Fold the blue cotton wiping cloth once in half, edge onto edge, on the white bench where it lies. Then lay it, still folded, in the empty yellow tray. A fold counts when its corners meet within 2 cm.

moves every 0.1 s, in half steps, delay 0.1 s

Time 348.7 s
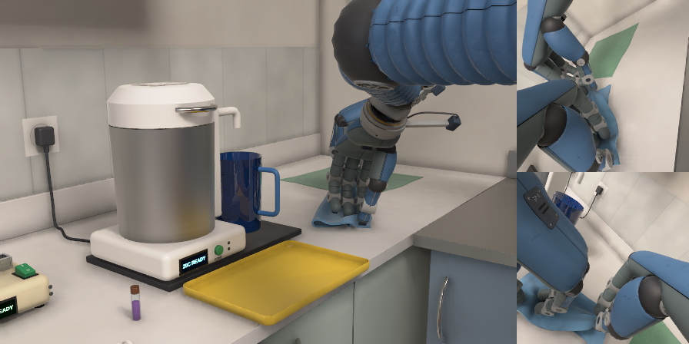C512 R555574578489599505402489517000t527565698i537589700m507585700r478581694e633435505 L552587543484599500514503401018t526446698i537399700m507406700r478402693e534498406

Lt500495500m500506500r500504500
Lt500495500m500506499r500504500
Lt500495500m500506499r500504500
L500504493t500495500m500506499r500504500
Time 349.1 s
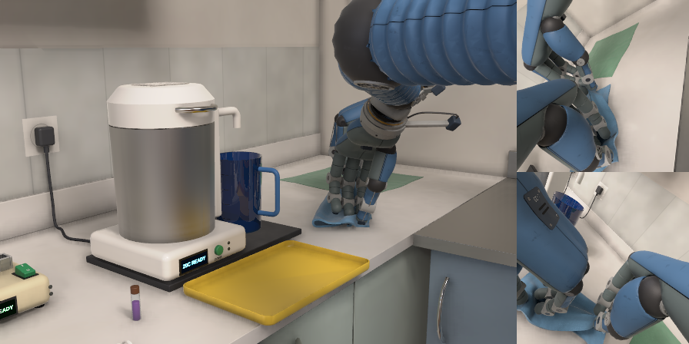C512 R555574578489599505402489517000t527565698i537589700m507585700r478581694e633435505 L552587543484599500514503401010t526441698i537399700m507412700r478407693e534498406

Lt500495500m500505500r500504500
Lt500495500m500506500r500504500
Lt500494499m500506499r500504500
Lt500494499m500505499r500504500
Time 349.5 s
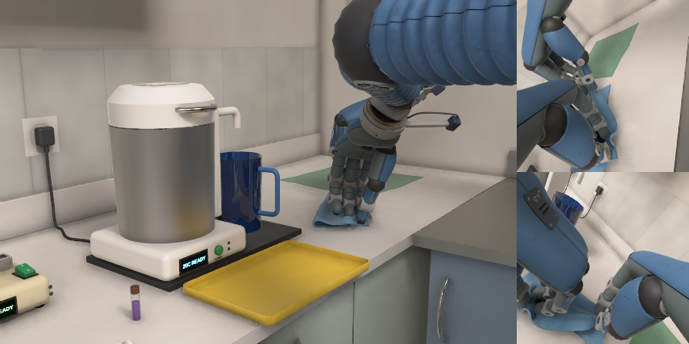C512 R555574578489599505402489517000t527565698i537589700m507585700r478581694e633435505 L552587543484599500514503401004t526437699i537399700m507416701r478412693e534498406

Lt500494499i500501500m500502498r500504500
Lt500498499m500503498r500501500
Lt501490497i500506499m501506498
L500502493t502482493i500511497m501509496
Lt502476491i500514496m501511496
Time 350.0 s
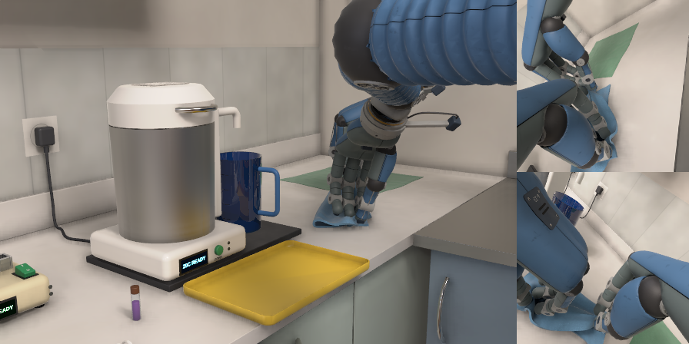C512 R555574578489599505402489517000t527565698i537589700m507585700r478581694e633435505 L552587543484599501514503401000t527433698i537401699m507416701r478415693e534498406

hold
L501504491
Li499509497
hold
L500502493500500500500
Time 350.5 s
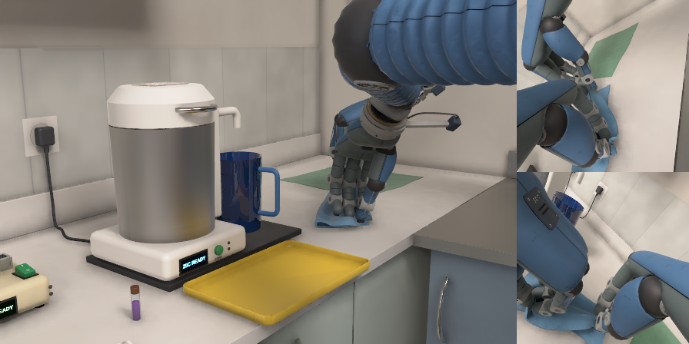C512 R555574578489599505402489517000t527565698i537589700m507585700r478581694e633435505 L552587543484599500514503401000t528430697i537404699m506417701r478415693e534498406

hold
hold
L500504493
L500504493500498500500
hold
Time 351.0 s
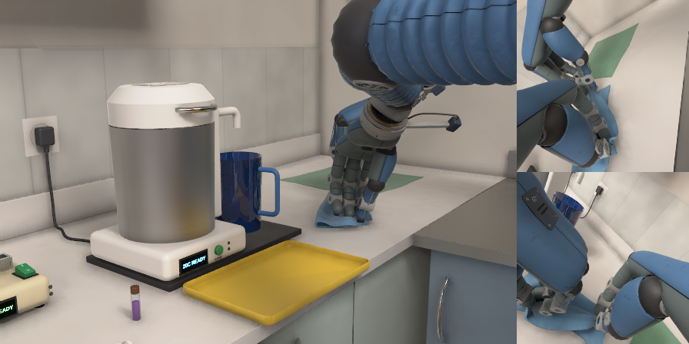C512 R555574578489599505402489517000t527565698i537589700m507585700r478581694e633435505 L552587543484599501514503401000t528430697i537404699m506417701r478415693e534498406

L499504490503500499500
hold
L498502492503500499500
L500502493
